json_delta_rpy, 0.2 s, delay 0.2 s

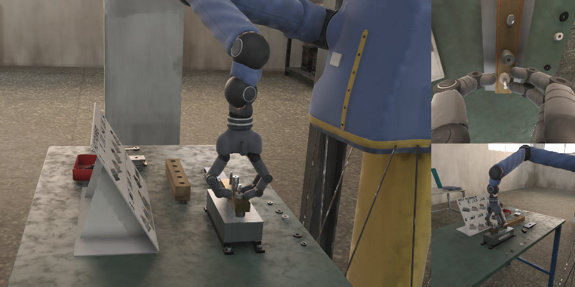R 638 275 110, -4 1 -100, -98 20 4, 24, tips 0 -24 159, 15 22 160, -15 22 160. Base. Camera 1184 1356 604, -39 -88 -29, -92 39 5

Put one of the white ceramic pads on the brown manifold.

{"arm": {"position": {"x": -11.4, "y": -3.9, "z": 28.1}, "grip": 0.12, "thumb": {"thumb_x": 0.0, "thumb_y": 2.6, "thumb_z": -1.3}, "index": {"index_x": 0.0, "index_y": -3.3, "index_z": -0.4}, "middle": {"middle_x": 0.0, "middle_y": -3.7, "middle_z": -0.7}}}
